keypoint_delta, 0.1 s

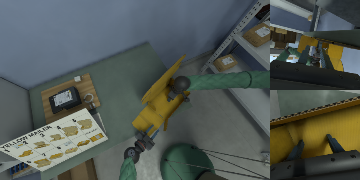R 242 840 306, 0 100 0, -70 0 -71, 70. L 99 816 81, 67 26 69, -71 -1 70, 33. Base. Camera 1655, -3 92 39, 100 3 0

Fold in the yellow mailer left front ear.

R501510500496500496502500503 L526504473499496502499501502 B500500500
